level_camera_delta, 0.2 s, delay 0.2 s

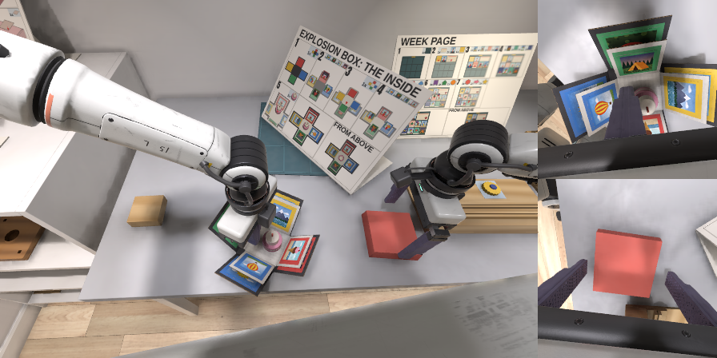R 301 505 236, 0 100 0, 7 0 100, 128. L -34 504 204, -1 100 0, 46 1 89, 0. Base. Head -10 54. Camera 564, 0 81 59, 100 0 0

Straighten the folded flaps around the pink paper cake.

R500500500500500500500 L499519497500500500501 B500500500 E500500
